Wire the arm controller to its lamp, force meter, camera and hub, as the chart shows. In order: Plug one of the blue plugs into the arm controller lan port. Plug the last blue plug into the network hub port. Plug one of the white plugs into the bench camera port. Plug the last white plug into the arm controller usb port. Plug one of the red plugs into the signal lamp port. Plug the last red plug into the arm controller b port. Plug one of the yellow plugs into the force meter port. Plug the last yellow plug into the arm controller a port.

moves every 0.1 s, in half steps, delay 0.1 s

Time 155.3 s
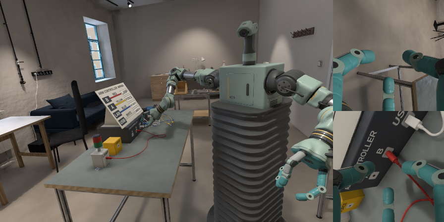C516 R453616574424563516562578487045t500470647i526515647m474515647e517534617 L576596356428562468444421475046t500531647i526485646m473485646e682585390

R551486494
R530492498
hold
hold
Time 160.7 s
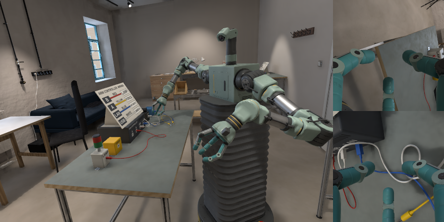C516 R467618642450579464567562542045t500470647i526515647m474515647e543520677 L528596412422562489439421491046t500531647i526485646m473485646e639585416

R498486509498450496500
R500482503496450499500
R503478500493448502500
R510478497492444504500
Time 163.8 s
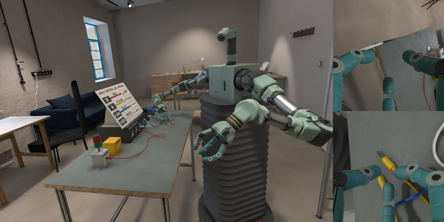C516 R488631638532563429474577558018t500481644i514508643m486508643e535569673 L528596412422562489439421491046t500531647i526485646m473485646e639585416

Rt500506498i492495497m508496497
Rt500518492i478487487m522487487
Rt500500501i501501501m499500501
Ri508505504
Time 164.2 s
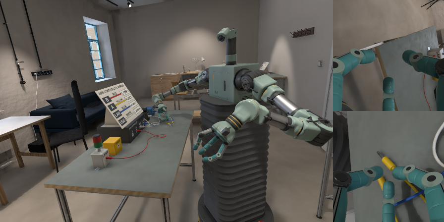C516 R488631638532563429474577558007t500486644i509505643m491506643e535569673 L528596412422562489439421491046t500531647i526485646m473485646e639585416

R504500498t500491504
R505504494499498502500
R511514486499496502500
R517526478497494500500m499501500
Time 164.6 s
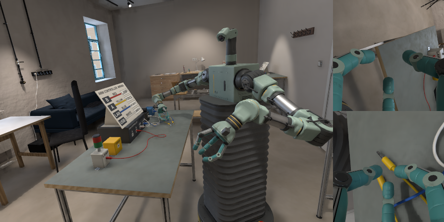C516 R488631638532563429474577558022t500481646i516509647m484509647e535569673 L528596412422562489439421491046t500531647i526485646m473485646e639585416

R520534475498492499500
R517534478
R512528484500496500500
R507520491
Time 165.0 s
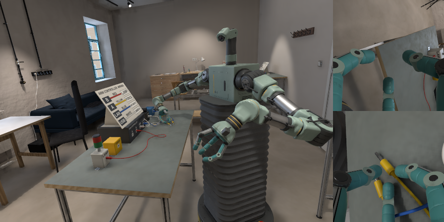C516 R491636634535562430472578556023t500481646i517510647m483510647e535572672 L528596412422562489439421491046t500531647i526485646m473485646e639585416

hold
R504506498
hold
Ri501503501m500504501
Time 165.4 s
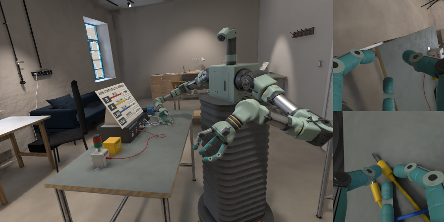C516 R491638633535562430471578555021t500481646i516507646m483507646e535574672 L528596412422562489439421491046t500531647i526485646m473485646e639585416

Ri501504501
Rm500505501
Ri490496499m510497500
Ri483492492m517493492
Ri484493492
Ri489495493m511495493
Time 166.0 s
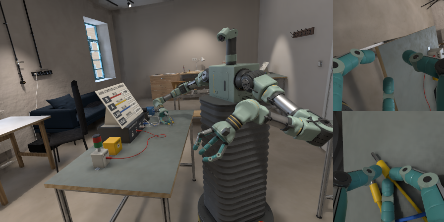C516 R491639633535562430472578556010t500481646i509503644m491503644e535574671 L528596411422562489439421491046t500531647i526485646m473485646e639585416

Ri491499495m509499496
Ri491500496
hold
hold
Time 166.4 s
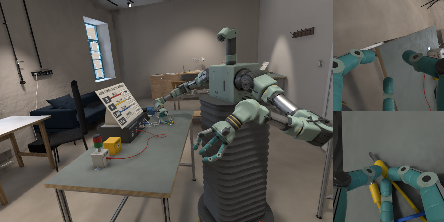C516 R491639633535562430472578556009t500481646i508502643m491502644e535574671 L528596412422562489439421491046t500531647i526485646m473485646e639585416

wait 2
R503492500
R503484500
R501468498499500502500
R501454493496502502500
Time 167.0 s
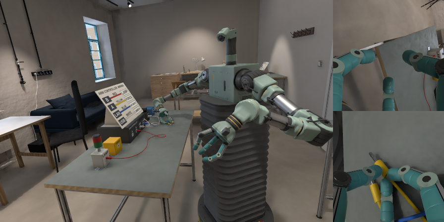C516 R491638633535562430472578556009t500481646i508502643m491502644e535574672 L527596412422562489439421491046t500531647i526485646m473485646e639585416

R496438479488506506500
R493426464478510508500
R486416443466516511500
R480412426456524514500e529492518
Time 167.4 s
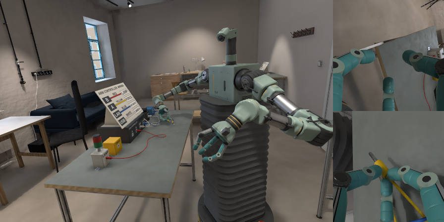C516 R490630630532560426471580552009t500481646i508502643m491502644e537569675 L527596412422562489439421491046t500531647i526485646m473485646e639585416

R474412411452532513500
R468414404450538509500
R463422402452544503500
R458434401456548498500
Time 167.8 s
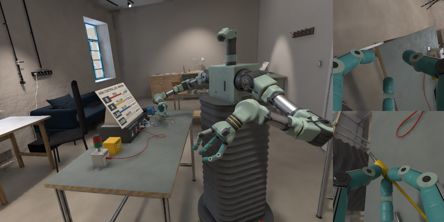C516 R485615616515541410471589535009t500481646i508502643m491502644e543568677 L528596412422562489439421491046t500531647i526485646m473485646e639585416

R458454401461550492500
R460472402466550486500
R464494403471548482500
R468508404476546479500
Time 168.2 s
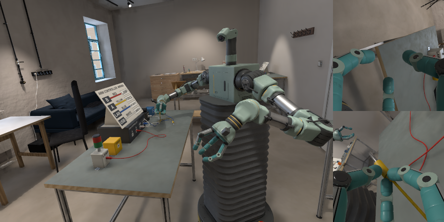C516 R477606599490519402481596520009t500481646i508502643m491502644e548575677 L528596412422562489439421491046t500531647i526485646m473485646e639585416

R473522402482544478500
R478530399486542476500
R482534397489538476500
R483534395490536477500
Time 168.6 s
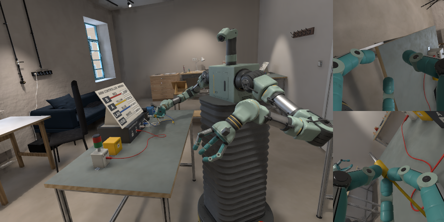C516 R471609583468510406498599511009t500481646i508502643m491502644e550587672 L528596411422562489439421491046t500531647i526485646m473485646e639585416

R484530394492532478500
R484528394493530479500
R484520394495530481500
R485516396495530483500
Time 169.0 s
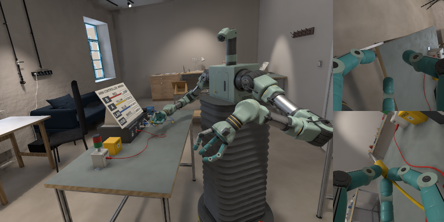C516 R467614566452510413513599505009t500481646i508502643m491502644e546595665 L528596411422562489439421491046t500531647i526485646m473485646e639585416

R482508400495530483500
R478502402497528485500
R474496401498530483500e424524412
R471492401498532483500
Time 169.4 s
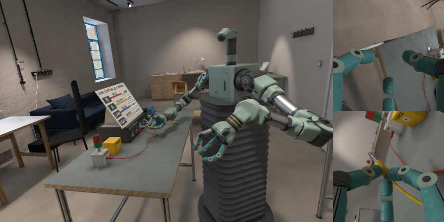C516 R463617549439513422523597498009t500481646i508502643m491502644e533598656 L528596411422562489439421491046t500531647i526485646m473485646e639585416

R469488400499534482500
R467484400501536483500
R463482405502538481500
R461482411504542478500
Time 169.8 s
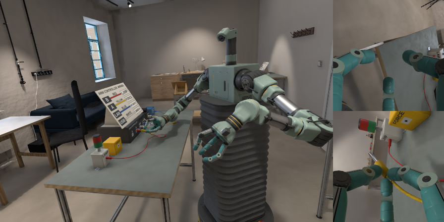C516 R457616532427518435531595491009t500481646i508502643m491502644e523604638 L528596411422562489439421491046t500531647i526485646m473485646e639585416

R462484419507544475500
R463486428511546473500
R464494439517548472500
R467500451521550470500
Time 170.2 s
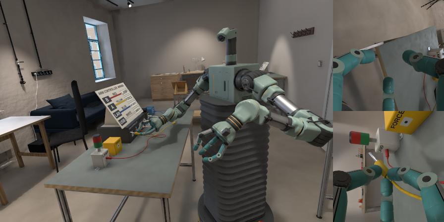C516 R450614518416531455541590485009t500481646i508502643m491502644e517611611 L528596411422562489439421491046t500531647i526485646m473485646e639585416

R473506463527550468500
R479510476532550466500
R484514488533546468500
R487518497533540470500
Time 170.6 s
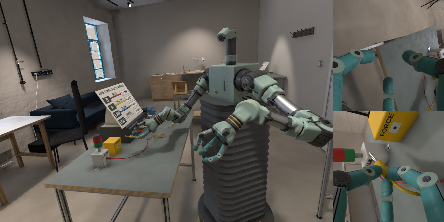C516 R444615512415550484552584484009t500481646i508502643m491502644e517611583 L528596411422562489439421491046t500531647i526485646m473485646e639585416

R483526505529532477500
R480534510524524483500
R473540512515516491500
R470540512508508496500
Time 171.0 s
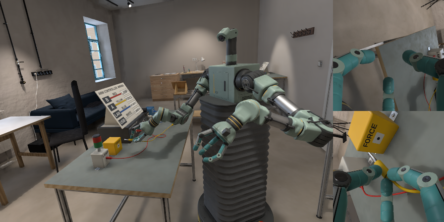C516 R442620512423563510562578486009t500481646i508502643m491502644e518606565 L528596411422562489439421491046t500531647i526485646m473485646e639585416

R473532509
R481524508
R491514505
hold
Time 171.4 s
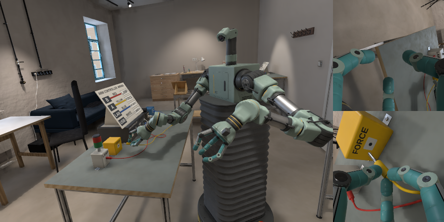C516 R437627513425564516562577487009t500481646i508502643m491502644e516603564 L528596411422562489439421491046t500531647i526485646m473485646e639585416

hold
R500496503
hold
hold
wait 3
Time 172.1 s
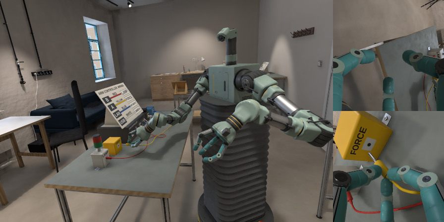C516 R436628513424564515562577487009t500481646i508502643m491502644e516603564 L528596411422562489439421491046t500531647i526485646m473485646e639585416

R502496504
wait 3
R496500505
R491504505500502497500
R484508508
R480510510500504497500
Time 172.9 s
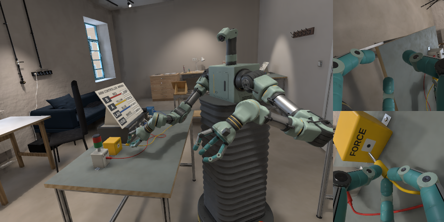C516 R435628514425564516563577487009t500481646i508502643m491502644e515603565 L528596411422562489439421491046t500531647i526485646m473485646e639585416

R479510511500504497500
R478506508
R479500507
R479498507
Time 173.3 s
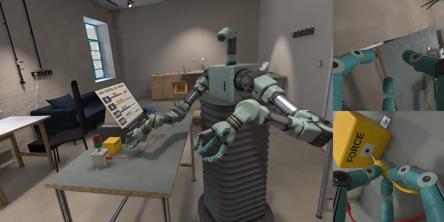C516 R431630515426565517564576485009t500481646i508502643m491502644e513600564 L528596411422562489439421491046t500531647i526485646m473485646e639585416

R480498510
R478498508
R477496510
R475494509
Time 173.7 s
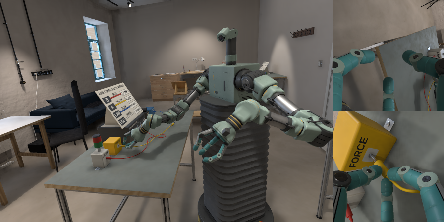C516 R428630516426565517564576485009t500481646i508502643m491502644e511598564 L528596411422562489439421491046t500531647i526485646m473485646e639585416

R475496513
R470494515500500500500
R466496517
R466496517
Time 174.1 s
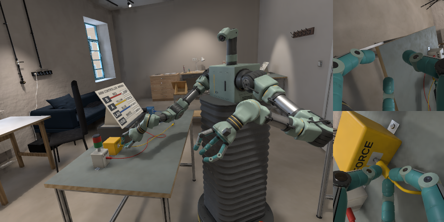C516 R425630516427566516564575485011t500481646i509505644m491505644e509595564 L528596411422562489439421491046t500531647i526485646m473485646e639585416

R466500517i490495495m508495496
R466500517i490494495m508494496
R469502517
Ri491496496m509495496
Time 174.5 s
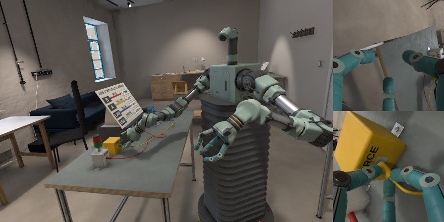C516 R421630517427566516565575485011t500481646i509506644m492506644e508593563 L528596411422562489439421491046t500531647i526485646m473485646e639585416

hold
hold
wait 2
R499502507
R510504503
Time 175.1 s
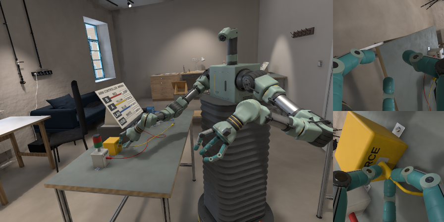C516 R421629517427566516565575485012t500481646i509507644m492507644e507592563 L528596411422562489439421491046t500531647i526485646m473485646e639585416

R512504501
hold
R508498503i491499496m509498496
Rm509499496
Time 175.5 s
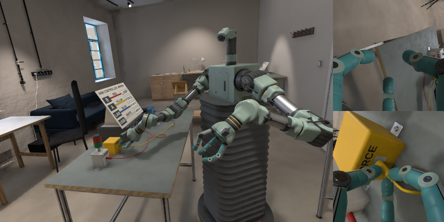C516 R422630517427566517564575485010t500481646i509503644m491503644e508594563 L527596411422562489439421491046t500531647i526485646m473485646e639585416

Ri491500497
Ri492501497
R502498504t500498500i512509503m489510502
R499498504i514511503m487511503
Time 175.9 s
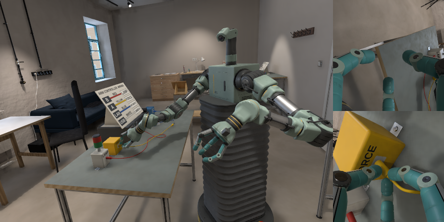C516 R422630517427566517564575485009t500481646i509503644m491503644e509594563 L528596411422562489439421491046t500531647i526485646m473485646e639585416

Ri515512503m485512503
R498496503i506504501m494504501
Ri499499500m500499500
Rm503497500
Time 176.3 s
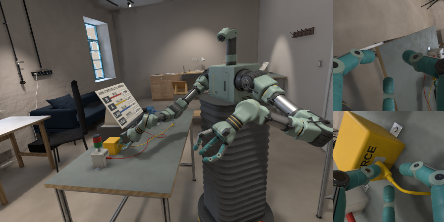C516 R422630517427566517564575485033t500479646i522514647m478513647e508594563 L528596411422562489439421491046t500531647i526485646m473485646e639585416

hold
hold
hold
R503496502e489484501
Re478474508
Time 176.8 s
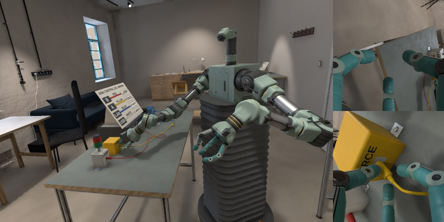C516 R422630517427566517564575485028t500479646i519511647m481511647e508594563 L528596411422562489439421491046t500531647i526485646m473485646e639585416

Re472466513
Re470464512
Re469460511
Re471458508
